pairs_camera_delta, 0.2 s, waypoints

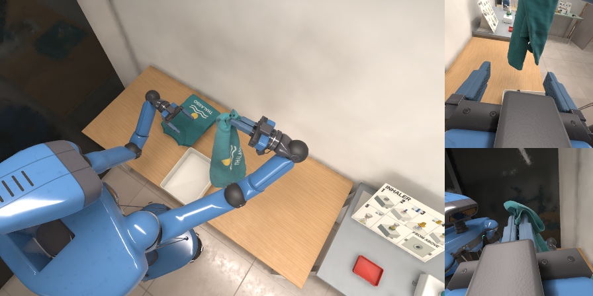R 40 -90 834, -89 -45 -4, 40 -83 38, 8. L -192 -119 1339, 76 65 -7, -63 71 -32, 94. Base. Camera 2388, 0 -42 -91

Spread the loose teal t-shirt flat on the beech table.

R: position x=-9 y=-1 z=+0 rotation rx=+0.0 ry=-0.4 rz=-0.9 grip=-1 | L: position x=-5 y=-8 z=-14 rotation rx=-0.4 ry=+0.5 rz=+0.3
